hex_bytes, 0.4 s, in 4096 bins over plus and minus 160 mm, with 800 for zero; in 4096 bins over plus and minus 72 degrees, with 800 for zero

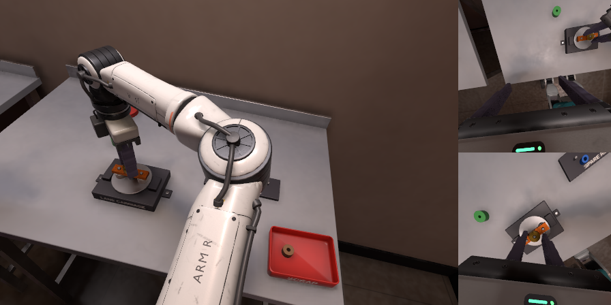R -194 503 419, 0 100 0, 56 0 -83, 39. L -472 324 362, 0 100 0, 98 0 -21, 128. Base. Camera 1470, 7 72 69, 99 -10 0

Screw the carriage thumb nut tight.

8007FF8007F58002B3B22800800800800800800000800800800
